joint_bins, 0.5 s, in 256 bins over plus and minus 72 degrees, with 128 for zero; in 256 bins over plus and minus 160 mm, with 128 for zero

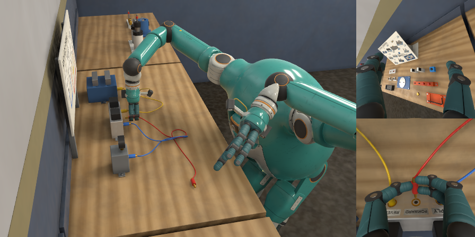R joints 112 106 -88 121 98 -77 -34, 427 -384 39, 4 -2 -100, 31 95 0, 5, tips 0 -14 130, 12 7 131, -12 10 131. L joints 28 113 38 128 -107 84 -74, 501 360 332, 83 25 -50, -23 -67 -71, 126, tips 0 75 145, 12 -74 147, -12 -74 147. Torso joints 369. Base. Camera 934 906 859, -42 -75 -51, -87 49 0

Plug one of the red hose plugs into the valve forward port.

128 125 129 121 130 126 126 0 128 128 128 128 128 128 128 128 128 128 128 128 128 128 128 128 255 128 128 128 128 128 128 128 128 128 128 128 128 128
